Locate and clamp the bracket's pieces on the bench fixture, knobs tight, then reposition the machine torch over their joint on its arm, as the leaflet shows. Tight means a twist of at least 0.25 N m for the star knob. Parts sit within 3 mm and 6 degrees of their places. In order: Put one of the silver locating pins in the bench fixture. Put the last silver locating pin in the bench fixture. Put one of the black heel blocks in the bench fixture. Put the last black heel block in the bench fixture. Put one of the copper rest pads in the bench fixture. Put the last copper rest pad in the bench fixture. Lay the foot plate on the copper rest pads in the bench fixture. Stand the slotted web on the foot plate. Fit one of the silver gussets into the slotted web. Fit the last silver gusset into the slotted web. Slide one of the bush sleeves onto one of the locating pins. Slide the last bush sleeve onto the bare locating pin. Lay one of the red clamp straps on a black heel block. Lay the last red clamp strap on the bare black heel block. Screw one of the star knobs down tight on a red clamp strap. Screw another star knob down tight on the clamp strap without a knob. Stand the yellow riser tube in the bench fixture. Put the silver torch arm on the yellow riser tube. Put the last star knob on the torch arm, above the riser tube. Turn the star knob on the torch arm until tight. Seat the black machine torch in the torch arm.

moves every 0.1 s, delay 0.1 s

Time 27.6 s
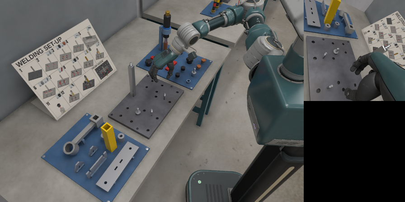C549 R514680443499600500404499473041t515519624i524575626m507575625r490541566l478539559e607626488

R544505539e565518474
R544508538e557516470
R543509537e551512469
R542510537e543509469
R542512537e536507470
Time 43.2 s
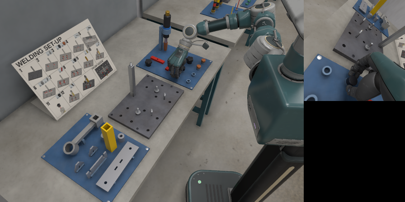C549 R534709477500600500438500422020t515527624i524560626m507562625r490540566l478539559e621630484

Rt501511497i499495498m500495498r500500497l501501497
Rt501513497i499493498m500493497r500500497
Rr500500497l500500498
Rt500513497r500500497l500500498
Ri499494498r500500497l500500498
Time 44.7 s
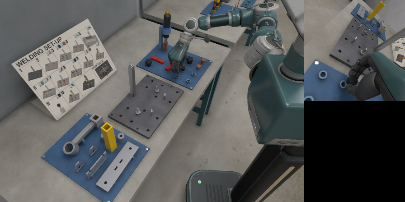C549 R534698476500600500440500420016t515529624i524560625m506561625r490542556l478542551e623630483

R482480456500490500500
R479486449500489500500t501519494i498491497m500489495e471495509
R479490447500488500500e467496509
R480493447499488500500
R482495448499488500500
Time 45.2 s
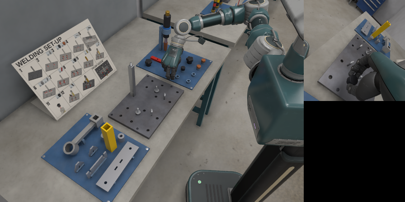C549 R524690453500600501457501410016t515530624i524560625m506561625r489543556l478542551e613627487

R482499449500489500500
R480500450500489501500
R479504449500490501500
R480508447
R482513448499498500500e447490491
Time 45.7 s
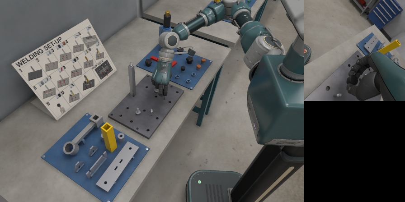C549 R513691426500600501475501403016t515530624i524560625m506561625r489543556l478542551e587621489

R483518453
R486521466
R493522480
R499518492
R501512498
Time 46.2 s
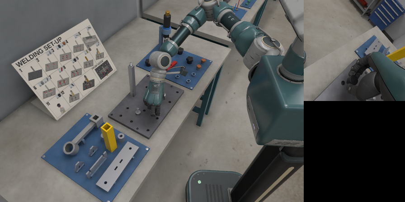C549 R506701408501600500476500403016t515530624i524560625m506561625r489543556l478542551e563618484

R501507499
R501504499
R500502499
hold
hold
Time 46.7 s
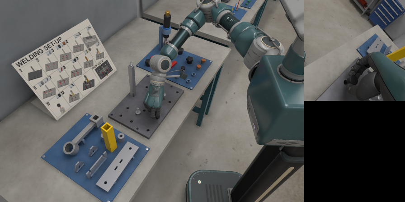C549 R506704408500600500475500403016t515530624i524560625m506561625r489543556l478542551e562620484

hold
R502500499
R502501499
R503503499
R502505498
R501505498
R501504499
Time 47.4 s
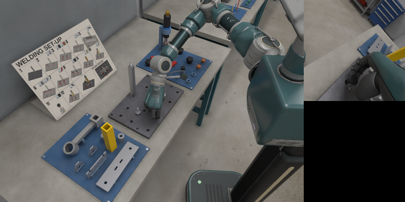C549 R507705408500600499475500403016t515530624i524560625m506561625r489543556l478542551e561620484

R501502500
R502502500
R502502499
R501503499
R500504499
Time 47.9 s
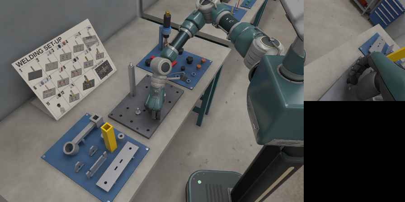C549 R507707408500600499475500403016t515530624i524560625m506561625r489543556l478542551e561621483

R500505499t500520493i499493498
R500504499
R500503499
hold
hold
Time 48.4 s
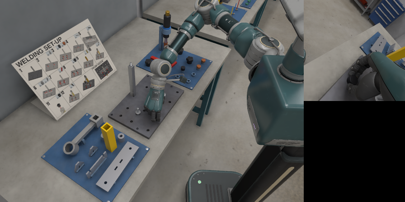C549 R507710408500600499475500403015t515530624i524560625m506561625r489543556l478542551e560622483

Rt500514496i499494498m500491496
Rt500505499i500498500m500497499
Rt500499500i500501500m500501500
Rt500499500i500501500m500501500
Rt500498500i500502500m500502500
Rt499498500i500502500m500502500
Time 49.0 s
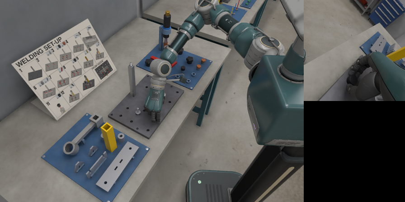C549 R507709408500600500475500403019t516529624i525562625m506563625r489543556l478542551e560622483

Rt499494500i500507500m500507500r500499501l500499501
Rt499487500i500514500m500512500r501497503
Rt499486500i499513500m500510500r500498506l500499504
Rt500488500i499507500r500499504l501498505
Rt500493500i499502500m500503500r500500503l501499506
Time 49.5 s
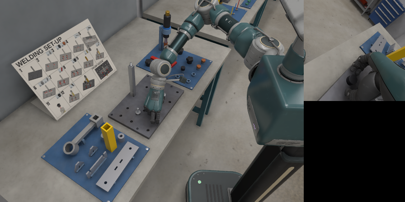C549 R506710408500600500475500403044t515516624i524576625m506574625r490540560l478540553e560622483

Rt500501500r500500502l501500503
R501499498t500505500r500500502l500500503
R501491498t501508500i500498500m500498500r500500504
R502482500t501514498i500494499m500494498r500500501l501500500
R506476510t501519497i499490499m500490498r500501497l501501497e520492507
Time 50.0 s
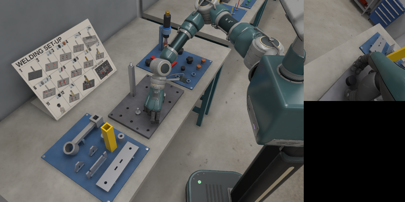C549 R507707408500600500475500403042t515518624i523575625m506575625r490540564l478539559e560621483

R512476521t500498500i500501500m500502500r500500501l501500501
R517478534l500500502
R520483544l500499503
R522488550m500502501
R523491551
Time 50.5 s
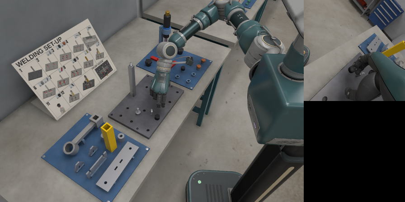C549 R514697425500600499475499403040t515519624i523574625m506575625r490540566l479539560e579620488

R524494550e550510500
R525496550e546512497
R524499551e541512496
R523500551
R523501551
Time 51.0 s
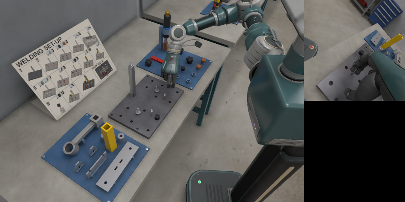C549 R526694451499600499475499403041t515519624i523575625m506575625r490540566l479539560e604625489

R523501552
R522504552
R521507551
R520510548e506504498
R518513543
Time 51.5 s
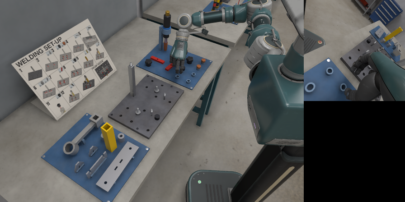C549 R538697478500600499475499403041t515519624i523575625m506575625r490540566l479539560e616627486

R514515531502500500500
R509515519
R504509508
R501503502
hold
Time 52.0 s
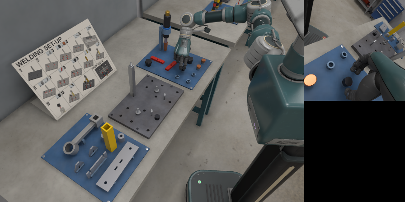C549 R543703491500600500475500403041t515519624i523575625m506575625r490540566l479539560e616628486

hold
R501505498t500502500i500498500m500498500
R501510498t500505500m500497499l500500499
R501512498t500501500m500498500l501500500
R500510499t500505500i500498500m500497500l500500499
Rt499499500i501500500m500500501l501500500
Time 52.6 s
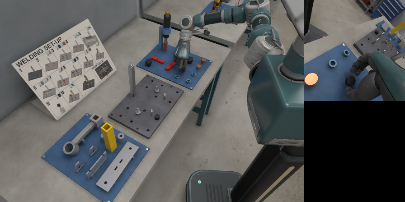C549 R543707490500600500475500403036t515522624i523573625m506573625r490540566l479539560e615627486

R501501499500500500500i500501500
R501500499i500501500m500501500
hold
R500499499t500502500i500498500m500496499
Rt500504500i500496500m500495499
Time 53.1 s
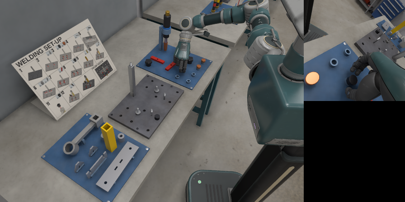C549 R543708490500600500475500403037t515521624i524573625m506573625r490540566l479539559e614627487

Ri500496500m500495500
Rt500503500i500496500m500496500
Rt500503500i500496500m500496500
Rt500503500i500496500m500495500
Rt500503500i500496500m500496500
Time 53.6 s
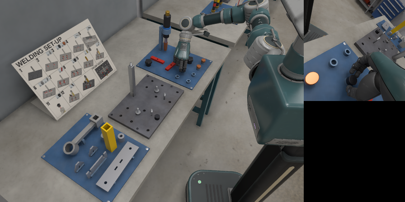C549 R543708490500600500475500403025t515526624i524567625m506565625r490540566l479539559e614627487

Rt500503500i500496500m500496500
Rt500503500i500496500m500495500
Rt500499500i500495500m501500500
Ri500495500m500501500
Rt500504499i500499499m500497499
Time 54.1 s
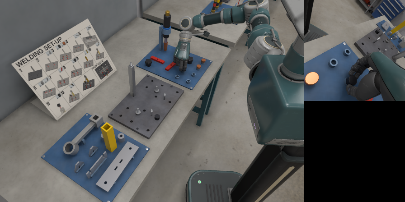C549 R543708490500600500475500403020t515527624i524561626m507562626r490540566l479539559e614627487

Rt501513497i499497498m499493498r500501498l500500498
Ri499496498r500500497
Rt501513497i499494498m500493497l500500497
R500498499t501513497i499493498r500500497
R500492499m500492497r500500497l501501497
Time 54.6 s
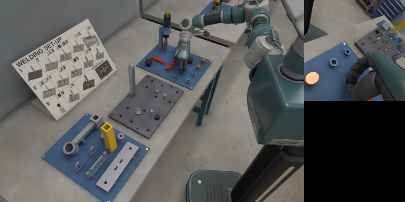C549 R543708490500600500475500403017t515529624i524561625m506561625r490540563l479539557e614627487

R501485499
R501480499r500500497l501501498
R500479497l500500498
R495478486t501515495m500492496r500501497l500500498
R490479474t501518495i498493498m500491496l500500498
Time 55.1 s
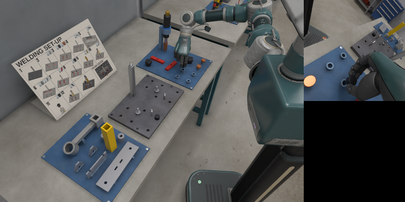C549 R543700490500600500475500403017t515529624i524560625m506561625r490540559l479540553e617627486

R486480461t501519494i498492498m499490496l500501498e499502500
R483482453i498491497m499490495r499501499e496501501
R482484448e493499502
R483487446r500501499l500501499e489498503
R482491445e485498504
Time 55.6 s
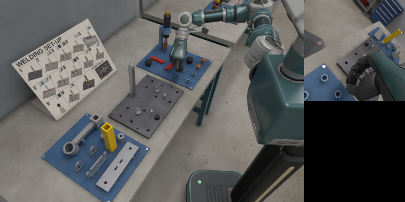C549 R534691468500600501475501403016t515530624i523560625m506560625r490542557l478541551e616627486

R482496445
R483502447499500500500i499492497r499501499
R484507449
R486516455
R489523462
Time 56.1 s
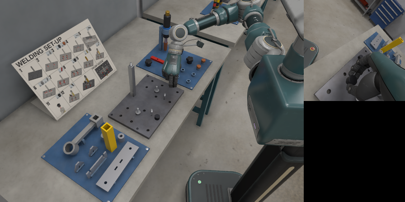C549 R525691441501600500475501403016t515530624i524560625m506560625r490543556l478542550e604624489

R493525476
R497523489
R500516497
R501509499
hold
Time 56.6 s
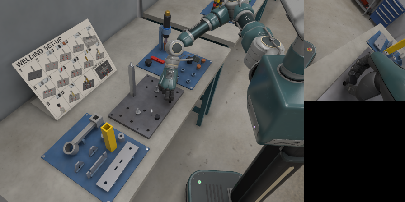C549 R522702432501600500475500403016t515530624i524560625m506560625r489543556l478542550e592623489

R500502500
hold
R501500499
hold
hold
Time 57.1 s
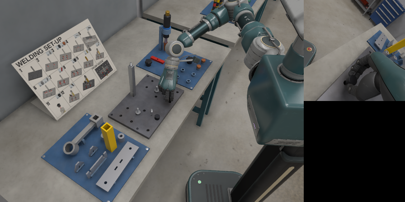C549 R522703433500600500475500403016t515530624i524560625m506560625r489543556l478542550e592623489

hold
R501500499
R501502499
R501504499
R501505499
R501504499t500519494i498493498
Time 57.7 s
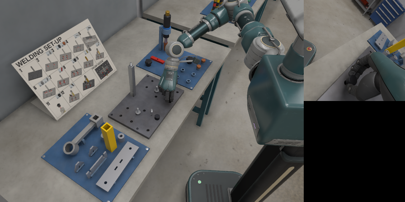C549 R522704433500600500475500403016t515530624i524560625m506560625r489543556l478542550e591623489

R501504499
R501503498
R501503498
R501502499
R501503499
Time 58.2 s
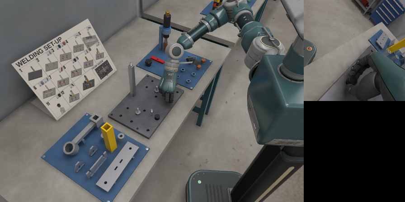C549 R522706433500600500475500403016t515530624i523560625m506561625r489543556l478542550e590623489

R500504499
R501503499
R501503499
R501504499
hold
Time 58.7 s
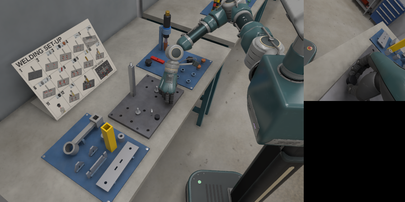C549 R522708433500600500475500403016t515530624i523560625m506561625r489543556l478542550e590623489

hold
hold
Rt500510497i500496499m500495498
Rt500499500i500499500m500499500
Ri500501500m500501500
Rt500499500i499502500m500502500
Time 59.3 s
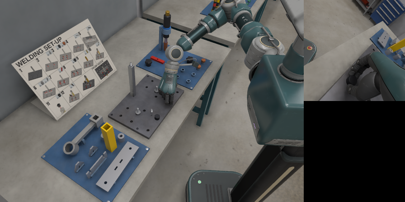C549 R522709433500600500475500403018t514528624i524561625m506561625r489543556l478542550e589623489

Rt500499500i500503500m500502500
Rt500498500i500503500m500503500
Rt500491500i500510500m500509500r500499504l500499503
Rt500490500i500511500m500511500
Rt501494500r500498507l501498506
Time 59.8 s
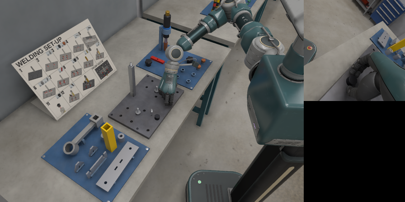C549 R522709433500600500475500403031t514523624i523568625m506568625r490542557l478541552e589623489

Rr500499504l501499503
Rl500500502
Rr500500502l501499503
R501495498r501499503
R500486498r500500502l501499503
R503478504500502500500r500500502
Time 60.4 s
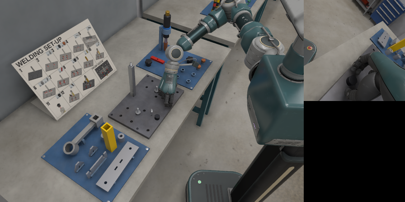C549 R522709433500600500475500403041t515519624i523575625m506575625r490540564l479539558e589623489

R510476514500506500500
R518477525500509500500
R525480535500510500500
R528485541500511500500
R529490543500511500500e552505486
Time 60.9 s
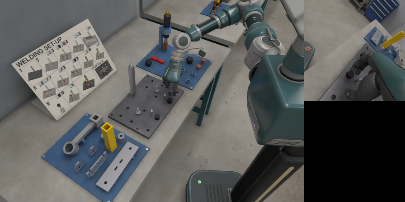C549 R529697442500600500465500406041t515519624i523575625m506575625r490540566l479539559e608624488

R530494543500512500500e549507483
R532497544500512500500e546506481
R533500545501512499500e540504481
R533502545501511499500e533504482
R531505544500509499500
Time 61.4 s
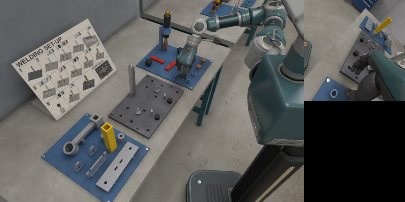C549 R545694466499600500446499416041t515519624i523575625m506575625r490540566l479539559e633626479

R530508543500506500500
R529510541
R529511538
R524512531
R515513521
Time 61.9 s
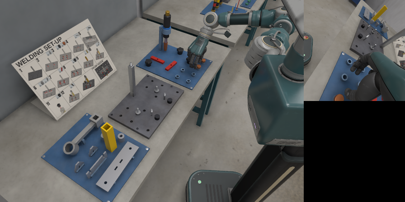C549 R561699488499600499438499422041t515519624i523575625m506575625r490540566l479539559e642628473

R507511511
hold
R500501500
hold
hold
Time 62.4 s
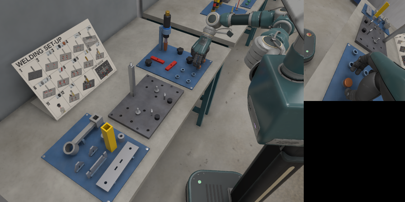C549 R565703494499600500438499421041t515519624i523575625m506575625r490540566l479539559e642629473

hold
R500505500t500502500i500498500m500498500
R500511500t500505500
R499514500t500502500
R499513499
R500508499
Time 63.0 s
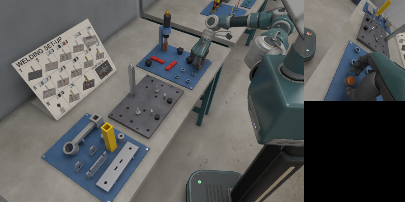C549 R565708495500600500438499421036t515522624i523573625m506573625r490540566l479539559e641630474

hold
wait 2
Rt500504500i500495500m500495500
hold
Rt500504500i500495500m500495500
Rt500504500i500495500m500495500
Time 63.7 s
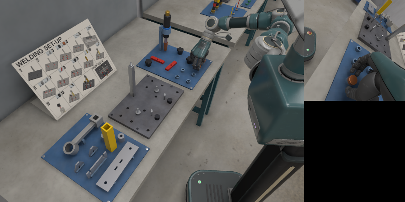C549 R566709495500600500438500421031t515524624i523569625m506569625r490540566l479539559e640630474

Rt500504500i500495500m500495500
Rt500504500i500495500m500495500
Rt500504500i500495500m500495500
Rt500504500i500495500m500499500
Rt499500500i500499500m500498499
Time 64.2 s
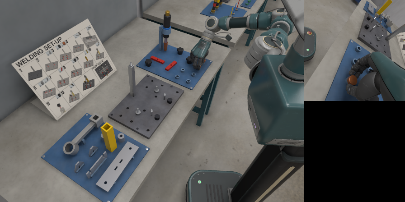C549 R566709495500600500438500421019t515529624i524562626m506563626r490540566l479539559e640630474

Rt500507498i499497499m500495498r500500499l500500499
Rt501514496i499494498m500492497r500500497l500500497
Rt501514496i499493498m500492497l501500497
Rt501514496i499492498m500491497r500500497
Rr500500497l501501497
